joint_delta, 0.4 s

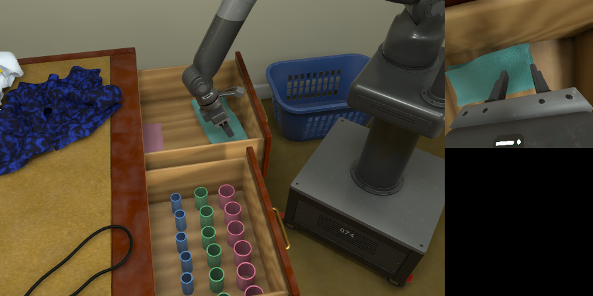R joints -35 66 14 86 -20 55 7, 438 374 60, -24 -32 -92, -79 62 0, 48. Camera -87 1171 977, 39 -57 -73, -83 -56 0

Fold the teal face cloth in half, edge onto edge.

R503506500473494502484500
